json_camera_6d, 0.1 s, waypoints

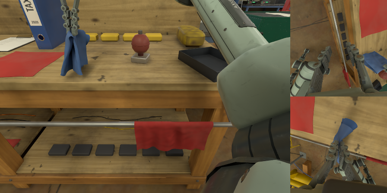R -241 -222 478, -20 80 57, 98 16 11, 3. L -484 -97 242, 0 57 82, 1 -82 57, 44. Camera 1107, 0 -82 -57
{"right": {"position": [-0.241, -0.222, 0.478], "rotation": [0.001, -0.579, 0.815, 0.980, 0.164, 0.115], "gripper": 0.003}, "left": {"position": [-0.484, -0.097, 0.242], "rotation": [-1.000, -0.009, 0.005, 0.010, -0.822, 0.569], "gripper": 0.044}}

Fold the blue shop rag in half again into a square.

{"right": {"position": [-0.198, -0.191, 0.501], "rotation": [0.004, -0.576, 0.817, 0.935, 0.292, 0.201], "gripper": 0.000}, "left": {"position": [-0.483, -0.097, 0.242], "rotation": [-1.000, -0.009, 0.006, 0.011, -0.824, 0.566], "gripper": 0.044}}
